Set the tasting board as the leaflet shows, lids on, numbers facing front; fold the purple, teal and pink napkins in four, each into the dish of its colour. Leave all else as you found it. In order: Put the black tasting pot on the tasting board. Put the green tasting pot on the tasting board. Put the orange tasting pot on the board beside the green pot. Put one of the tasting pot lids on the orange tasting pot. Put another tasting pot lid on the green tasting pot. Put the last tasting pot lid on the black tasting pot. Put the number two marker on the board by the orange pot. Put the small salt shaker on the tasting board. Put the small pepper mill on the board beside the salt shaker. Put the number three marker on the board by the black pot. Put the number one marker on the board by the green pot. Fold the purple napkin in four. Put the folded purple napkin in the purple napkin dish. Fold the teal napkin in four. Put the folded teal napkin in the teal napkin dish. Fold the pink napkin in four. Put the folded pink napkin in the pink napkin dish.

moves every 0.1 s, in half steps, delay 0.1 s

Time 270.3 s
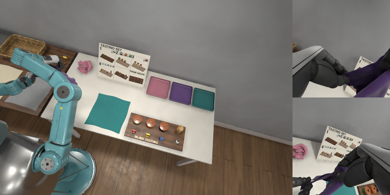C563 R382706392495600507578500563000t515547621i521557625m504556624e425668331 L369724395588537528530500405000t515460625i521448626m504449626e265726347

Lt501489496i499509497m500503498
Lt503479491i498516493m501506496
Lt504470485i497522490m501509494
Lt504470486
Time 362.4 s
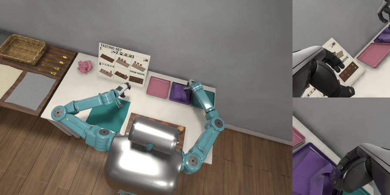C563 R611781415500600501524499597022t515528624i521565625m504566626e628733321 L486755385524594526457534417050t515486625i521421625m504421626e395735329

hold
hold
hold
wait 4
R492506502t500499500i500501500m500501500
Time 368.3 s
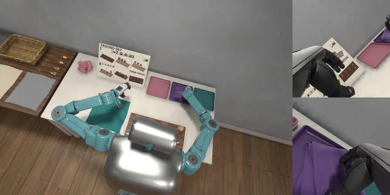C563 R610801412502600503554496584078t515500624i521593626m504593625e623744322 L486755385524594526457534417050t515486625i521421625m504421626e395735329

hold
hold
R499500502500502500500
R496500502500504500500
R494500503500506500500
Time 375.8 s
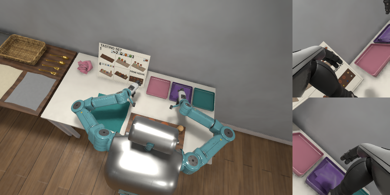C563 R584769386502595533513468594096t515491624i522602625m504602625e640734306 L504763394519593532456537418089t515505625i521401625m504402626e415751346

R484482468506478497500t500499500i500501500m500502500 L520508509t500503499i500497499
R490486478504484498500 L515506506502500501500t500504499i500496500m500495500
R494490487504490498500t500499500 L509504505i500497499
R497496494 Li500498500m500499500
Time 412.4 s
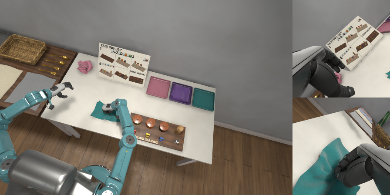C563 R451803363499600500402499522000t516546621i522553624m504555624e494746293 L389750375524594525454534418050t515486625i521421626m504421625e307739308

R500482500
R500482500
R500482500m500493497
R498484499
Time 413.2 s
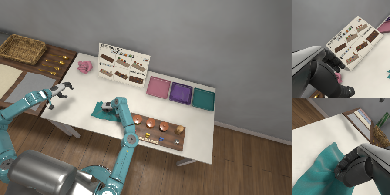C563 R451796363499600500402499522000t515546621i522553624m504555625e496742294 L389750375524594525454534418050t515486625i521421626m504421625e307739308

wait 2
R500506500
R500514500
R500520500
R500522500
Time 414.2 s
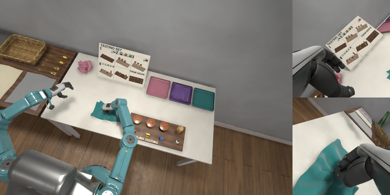C563 R451802363499600500402499522000t515546621i522553624m504555625e494745294 L389750375524594525454534418050t515486625i521421626m504421625e307739308

R500510500
hold
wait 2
Rt502512495i498490496m501494498
Rt501503499i499496499m500498499
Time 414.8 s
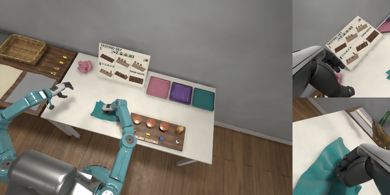C563 R451804363499600500402499522000t515546622i522553624m504555625e493746294 L389750375524594525454534418050t515486625i521421626m504421625e307739308

Rt500492502i499504501m500503500
Rt500489503i500506501m500504501
Rt500488503i500507501m500505501
Rt500493502i500507501m500503501
Rt500490501i499509500m500506500
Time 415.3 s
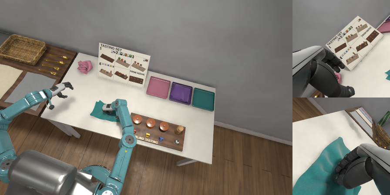C563 R451804363499600500402499522007t515537624i521558625m504559625e493746294 L389750375524594525454534418050t515486625i521421626m504421625e307739308

Rt500489500i499509500m500507500
Rt500489500i499508500
Rt500491500i500501500m500502500
Rt500489500i501502500m500505500
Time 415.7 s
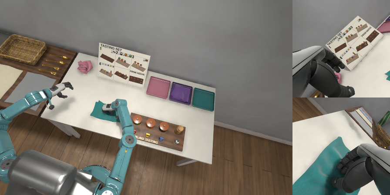C563 R451804363499600500402499522023t515528624i520568625m504565625e493746294 L389750375524594525454534418050t515486625i521421626m504421625e307739308

Rt499489500i501502500m500505500
Rm500506500
Ri500502500
Rt500492500i500508500m500509500
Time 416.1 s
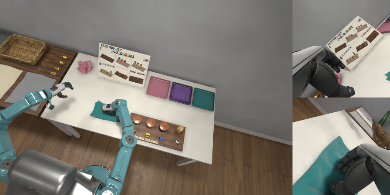C563 R451804363499600500402499522036t515519624i521569625m504570625e493746294 L389750375524594525454534418050t515486625i521421626m504421625e307739308

Ri500508500
Rt501490500i500512500m500512500
Rt501491500i500511500m500510500
Ri500510500m500508500
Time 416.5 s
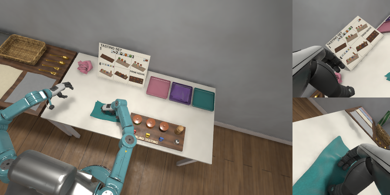C563 R451804363499600500402499522052t515512624i521578625m504580625e493746294 L389750375524594525454534418050t515486625i521421626m504421625e307739308

Ri500504500
Rt500493500i500503500m500508500
Ri500501500
Rt500489500i500506500m501511500
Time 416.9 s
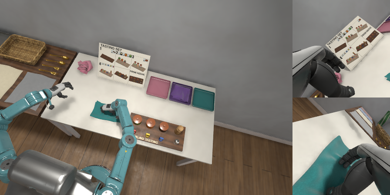C563 R451804363499600500402499522065t515506624i521585625m504588625e493746294 L389750375524594525454534418050t515486625i521421626m504421625e307739308

Ri500505500
Ri500503500
R500502500t500499500i500498500m500503500
Rt500509501i500494500m499497500
Rt500516501i500491500m499494500
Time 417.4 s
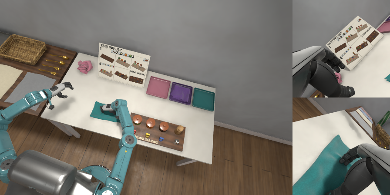C563 R451804363499600500402499522080t515498624i521589625m505595625e493746293 L389750375524594525454534418050t515486625i521421626m504421625e307739308

Rt501521500i500489500m500492500
Rt501516500
Rt501508500i500497500
Rt500496501i500507501m500502501
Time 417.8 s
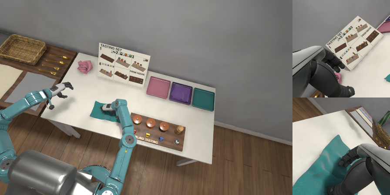C563 R451804363499600500402499522054t515514624i521578625m504588625e493745294 L389750375524594525454534418050t515486625i521421626m504421625e307739308

Rt500487500i500515500m500506500
Rt500484500i500516500m500507501
Rt500485499
Rt500489499
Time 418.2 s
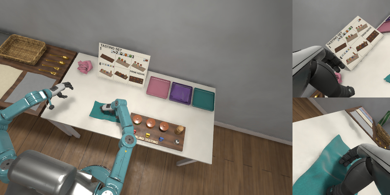C563 R451804363499600500402499522070t515506625i521590626m504592625e493745294 L389750375524594525454534418050t515486625i521421626m504421625e307739308

Rt500492499i500501500
Rt500496499
Rt500497500i500505500m499507500
Rm499508500
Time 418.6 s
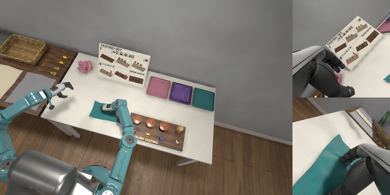C563 R451804363499600500402499522084t515495624i521594625m505593625e493746293 L389750375524594525454534418050t515486625i521421626m504421625e307739308

Rt500500501m499509500
hold
Rt500496500i500504500m500509499
Rt500494499m500509499
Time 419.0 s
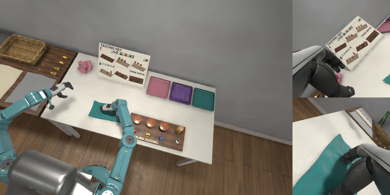C563 R451804363499600500402499522091t515494624i521599625m504601625e493746293 L389750375524594525454534418050t515486625i521421626m504421625e307739308

Rt500493498i500504499m500508499
Rm501504499
hold
Rt500501500m501500500
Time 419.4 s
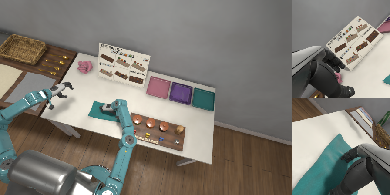C563 R451804363499600500402499522096t515487623i521604625m504609624e493746294 L389750375524594525454534418050t515486625i521421626m504421625e307739308

Rt500502501m500499500
Rm500498501
Rm500497501
Rt500501500m500496501
R500502500m500496500
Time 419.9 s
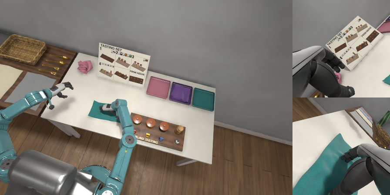C563 R451804363499600500402499522096t515489623i521604624m504608625e493746293 L389750375524594525454534418050t515486625i521421626m504421625e307739308

Rt500501500m500496500
hold
Rm500497501
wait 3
R502502501499500502500
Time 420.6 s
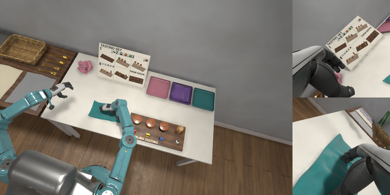C563 R451804363499600500402499522096t515489623i521604624m504605625e493746293 L389750375524594525454534418050t515486625i521421626m504421625e307739308

R503500499501500503500t501501500m499497501
R503500499501500505500
R507500500501500505500m500499500
R511500497m500502499
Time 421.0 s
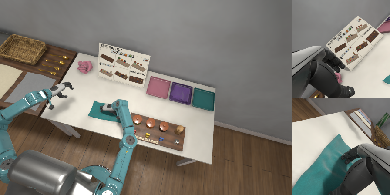C563 R451804363496600501402496521096t515490623i521604624m504602626e494746293 L389750375524594525454534418050t515486625i521421626m504421625e307739308

R514502496
R514502496t500501499
R514502496t500502500
R514502496t500503500
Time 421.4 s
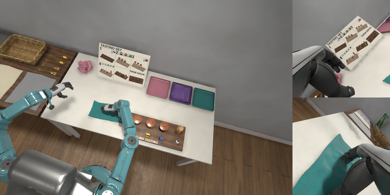C563 R454804362496600501402496521096t516492623i521604624m504604625e496747292 L389750375524594525454534418050t515486625i521421626m504421625e307739308

R511500497
R507502500
R503502499
hold
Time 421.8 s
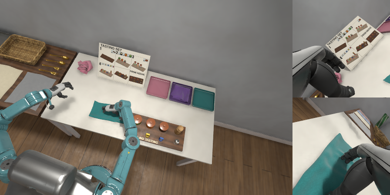C563 R456804362496600501402495521095t516495623i521604624m504604625e498747292 L389750375524594525454534418050t515486625i521421626m504421625e307739308

hold
hold
hold
hold
hold
hold
hold
hold
hold
Rt501499500
hold
hold
Rt501500500
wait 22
R500502500500500500500
R500504500499500497500
R500506500499500495500
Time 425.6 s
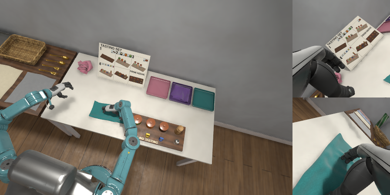C563 R456804362496600501402496521095t516494623i521604624m504604625e498747292 L389750375524594525454534418050t515486625i521421626m504421625e307739308

R500506500499500495500
hold
hold
R500504500500502500500m501500501
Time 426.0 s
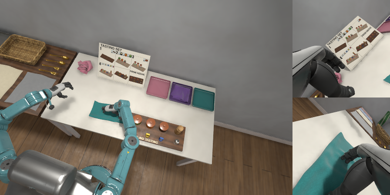C563 R456804362499600500402499521095t516495623i521604624m504605625e497746292 L389750375524594525454534418050t515486625i521421626m504421625e307739308

R499504502500506500500m501499501
R497504501498512499500
R497504498498516499500
R497504498500520500500
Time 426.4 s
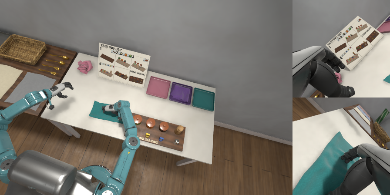C563 R455804362499600500404499527095t516494623i521604624m505604625e498747292 L389750375524594525454534418050t515486625i521421626m504421625e307739308

R497504498500524500500t499496501m499500501e530498488
R494504499498528499500t499496500
R494504499498530499500t499496499
R494506499500528500500m498499500
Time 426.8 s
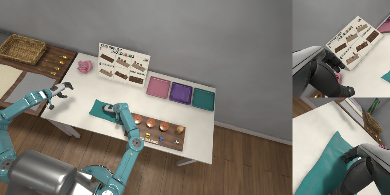C563 R454804362499600500410499543096t515491624i521604624m505604626e504746289 L389750375524594526454534418050t515486625i521421626m504421625e307739308

R497506498501528498500t500498500
R497504498499528497500t500499501
R495504497498530499500
R495504497498530499500
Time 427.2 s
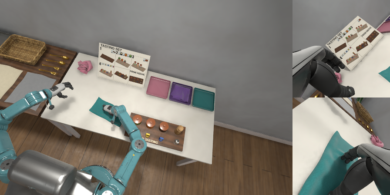C563 R453804361499600501420498560096t514489623i521604624m504605625e509746287 L389750375524594525454534418050t515486625i521421626m504421625e307739308

R495504497498528499500t501501500
R495504497498528499500
R495504497498528499500e506486501
R495504497500528500500t501500500
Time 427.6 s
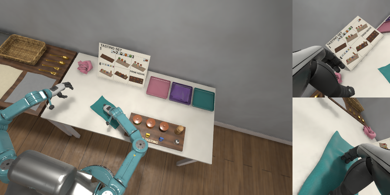C563 R452804361499600501434499575096t515490623i521604624m504605625e511744286 L389750375524594525454534418050t515486625i521421626m504421625e307739308

R495504497500530500500
R494504494498530499500m500499500
R494504494498528499500
R494504494498528499500t502501499
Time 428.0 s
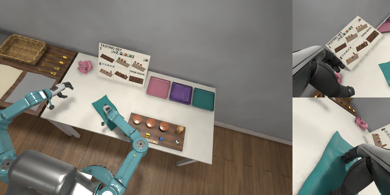C563 R450804360499600501451498587096t515490623i521604624m504605625e512743287 L389750375524594526454534418050t515486625i521421626m504421625e307739308

R494504494498530499500t502502500
R493504491500530500500m500498501
R493504491500528500500t500502501
R493502491498528499500
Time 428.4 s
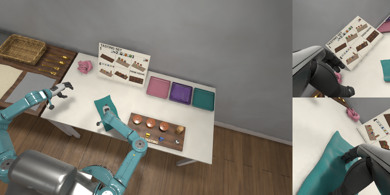C563 R449804358500600502470498595096t516491623i521604624m504605625e511744287 L389750375524594525454534418050t515486625i521421626m504421625e307739308

R493504491498528499500
R493504489500528500500
R494504487499530502500e488504505
R494504487497530501500m500498500
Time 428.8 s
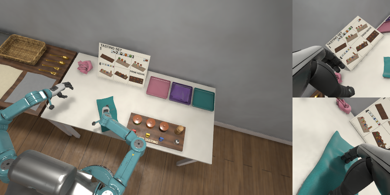C563 R448804357500600502489498599096t515492624i521604624m504605626e509746287 L389750375524594525454534418050t515486625i521421626m504421625e307739308

R494504487498528499500t501502500
R493504484500528500500
R495504485500528500500
R495504485498526499500
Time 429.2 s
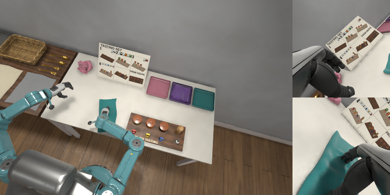C563 R447804354500600502510498600095t515494624i521604624m504604625e506747288 L389750375524594525454534418050t515486625i521421626m504421625e307739308

R491504483498522499500
R493504480500518500500t501500500
R493504477499512502500
R492504474
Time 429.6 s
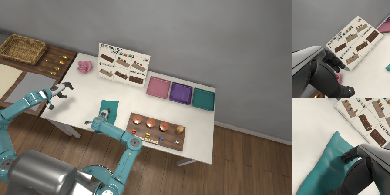C563 R446804350500600501524499597094t516495624i521604624m504604625e503749289 L389750375524594525454534418050t515486625i521421626m504421625e307739308

R491504472498504499500t501499500
R493504473498504499500m500498501e500500500
R491504472
R492504474500502500500
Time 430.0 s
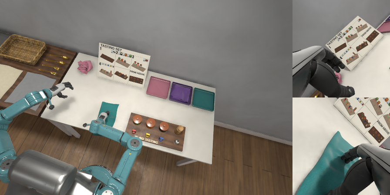C563 R444804345500600501527499596095t516494624i521604624m504605625e503750289 L389750375524594525454534418050t515486625i521421626m504421625e307739308

R494504478
hold
R499504495m500498500
hold
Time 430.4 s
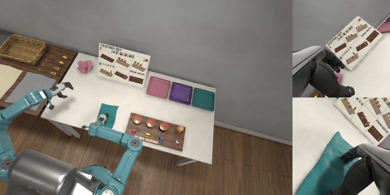C563 R443804342501600502528498596095t516494624i521604624m504604625e504750288 L389750375524594525454534418050t515486625i521421626m504421625e307739308

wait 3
Rt499500499
hold
Rt499500500
Rt500501501
Rt500501501
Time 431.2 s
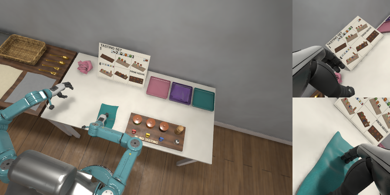C563 R443804342501600502528498596095t516494623i521604624m504604625e504750288 L389750375524594525454534418050t515486625i521421626m504421625e307739308

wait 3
Rm500499500
hold
Rt500499499
hold
Rm500499501
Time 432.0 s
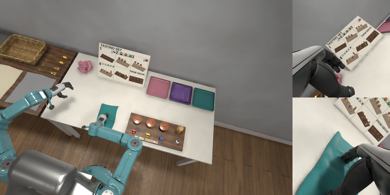C563 R443804342500600501528499596095t516495624i521604624m504604625e504750288 L389750375524594525454534418050t515486625i521421626m504421625e307739308

hold
Rm500499501
Rt500499500
Rt500497501
Rt500496500
hold
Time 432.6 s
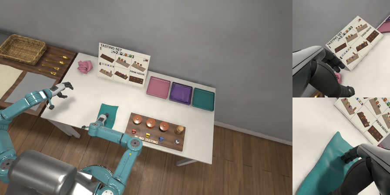C563 R443804342501600502528498596096t516493623i521604624m504604626e504750288 L389750375524594525454534418050t515486625i521421626m504421625e307739308

Rt500499499
hold
Rt500501500
Rt500500501
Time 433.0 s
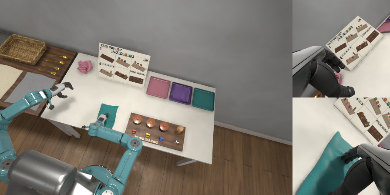C563 R443804342501600502528498596096t515491623i521604624m504604626e504750288 L389750375524594525454534418050t515486625i521421626m504421625e307739308

Rm500500499
Rt500499500
hold
hold
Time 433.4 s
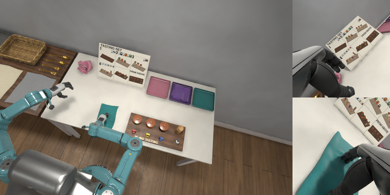C563 R443804342501600501528499596096t515490624i521604624m504604625e504750288 L389750375524594525454534418050t515486625i521421626m504421625e307739308

Rm500500501
Rt500499500
hold
Rt500499499
Rt500500499
L500502500
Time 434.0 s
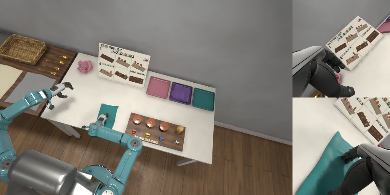C563 R443804342501600502528498596096t515489623i521604624m504604625e504750288 L389750375524594525454534418050t515486625i521421626m504421625e307739308

R500500500t500501500 L502508497
R500496500t500501501 L504520489499498497500
R500488500 L509536480497496494500
R500480500 L512552472495494492500i500499500m500499500
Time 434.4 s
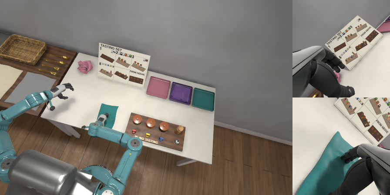C563 R443804342501600501528499596096t515490623i521604624m504604626e504750288 L390753374525593525455535418050t515486625i521421626m504421625e307740307

R500476496502500501500t500499500 L515564463496494491500e485522477
R504476489507500504500t500499500 L518568455499494490500t500502500i500498500m500498500e485522475
R510482476515498506500 L519564448502494489500t500504500i500496500m500496500
R514488464521494508500t500501501i500499501m500499500 L521558445503496488500t500503500i500497500m500498500
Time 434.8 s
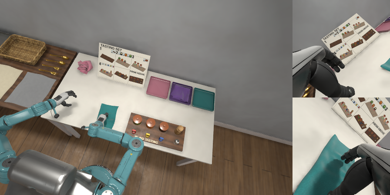C563 R444799340499600505528496596096t515489623i521604624m504604626e506749288 L393766365531592525462536415052t515487625i521420626m504419625e304744303

R517492459524494510500 L522556443505498487500t500506500i500494500m500494500
R517492456528494512500e550512462 L522554443505498487500t500503500i500497500m500498500
R517496456528494512500 L522552443505498487500t501508500i500493500m500493500
R517496456529494510500t500502501i500499501 L522552443507498488500t501503500i500497500m500497500
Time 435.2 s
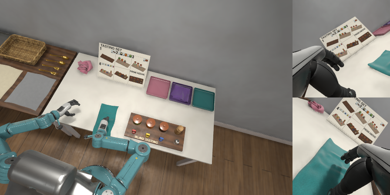C563 R447797332491597524524479595096t515490624i521603625m504604626e516751281 L398777354539588529467543416062t515492625i521415626m504415625e302751297

R517496456529494510500t500501500m500499500 L521552441507498488500t500508500i500493500m500492500
R517494456528492512500m500501500 L521552441507498488500t500503500i500497500m500496500
R518496457526492511500m500499500 L523552442508498486500t500508500i500492500m500492500
R517500459527494509500m500499500e532514449 L522552443508498486500t500504500i500496500m500496500e511552451
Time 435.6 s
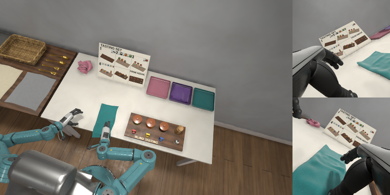C563 R450795324481589542522462590095t515492624i521601626m504604626e525755271 L403788341546582534473550418075t515498625i521408626m504408625e302762289

R514506464525496508500 L524550444507498488500t500509500i500492500m500492500
R511510469524496507500t500501501i500501500m500498500 L527546451509500489500t500504500i500496500m500496500
R510516476520496505500 L529538459508500491500t500505500i500496500m500495500
R509520480517496503500 L528528468509500493500t500501500m500498500
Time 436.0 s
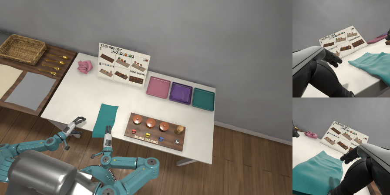C563 R453796317475579557521448582095t515491624i521601626m504602626e531759260 L409798330553575539478557421091t515506625i521400626m504401626e305773278

R507526483515496502500t500504501i500501500 L530524473509502493500
R505530487515496502500t500508502i500498501m500499500 L531522474509504493500t500499500m501501500
R504532489513496501500t500501500i500501500m500500499 L531522474509504493500t500498501i500498500
R503534490513498501500t500502501i500497501m500499500 L533520475510502494500t500494501i500501500m500502500e528526477
